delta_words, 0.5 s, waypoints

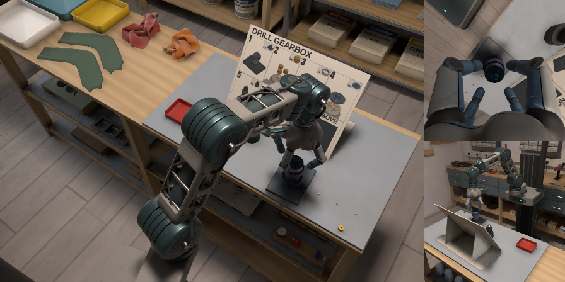R 188 908 611, 0 100 0, 62 0 79, 72, tips 0 -45 158, 46 0 157, 0 46 157, -46 0 157. Camera 1063, -5 80 60, 100 6 0

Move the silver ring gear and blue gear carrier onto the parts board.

R down 29 tipaway 0 close 12t500506500i494500500m500494500r505500500
